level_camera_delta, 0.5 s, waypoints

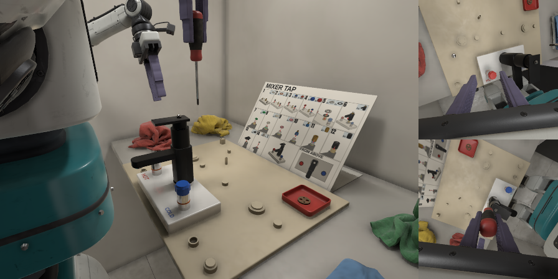R -31 -35 540, 0 100 0, -69 0 -72, 29. L -157 116 679, 20 94 -29, 43 -35 -83, 52. Base. Camera 382, -1 36 93, 100 2 0

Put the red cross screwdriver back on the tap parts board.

R537510504508436499472 L539474512504536476500 B500500500
